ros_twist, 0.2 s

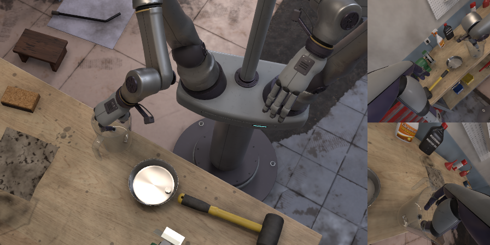R 345 -373 108, -23 -1 -97, 54 -84 -12, 7, tips 16 28 137, 24 72 138, 6 32 79, -11 27 71. L 287 81 365, 0 0 -100, -90 45 0, 106, tips 17 12 136, 28 -115 137, 6 -116 138, -18 -116 134. Camera 937 -63 1419, -44 -7 -90, -21 98 2

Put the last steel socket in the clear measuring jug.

right_twist: {linear: {x: 0.000, y: 0.000, z: 0.005}, angular: {x: 0.00, y: 0.00, z: 0.00}}
right_gripper: {position: 0.010}
right_thumb: {thumb_x: 0.000, thumb_y: 0.000, thumb_z: 0.000}
right_index: {index_x: 0.000, index_y: 0.006, index_z: 0.000}
right_middle: {middle_x: 0.000, middle_y: 0.008, middle_z: 0.044}
right_ring: {ring_x: 0.000, ring_y: 0.006, ring_z: 0.048}
left_twist: {linear: {x: 0.000, y: 0.000, z: 0.000}, angular: {x: 0.00, y: 0.00, z: 0.00}}
left_gripper: {position: 0.106}
left_thumb: {thumb_x: 0.000, thumb_y: 0.000, thumb_z: 0.000}
left_index: {index_x: 0.000, index_y: 0.000, index_z: 0.000}
left_middle: {middle_x: 0.000, middle_y: 0.000, middle_z: 0.000}
left_ring: {ring_x: 0.000, ring_y: 0.000, ring_z: 0.000}
